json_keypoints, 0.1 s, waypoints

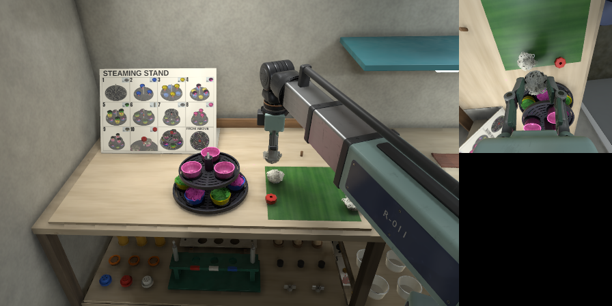R 489 -505 939, 0 -1 -100, -27 96 -1, 41. Base. Camera 272 268 1456, 35 -76 -55, -91 -40 -3
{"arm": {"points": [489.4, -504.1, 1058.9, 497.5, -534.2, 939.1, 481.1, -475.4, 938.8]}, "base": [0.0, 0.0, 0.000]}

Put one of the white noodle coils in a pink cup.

{"arm": {"points": [530.0, -472.7, 1074.5, 538.0, -500.6, 954.7, 519.8, -446.7, 954.4]}, "base": [0.0, 0.1, 0.000]}
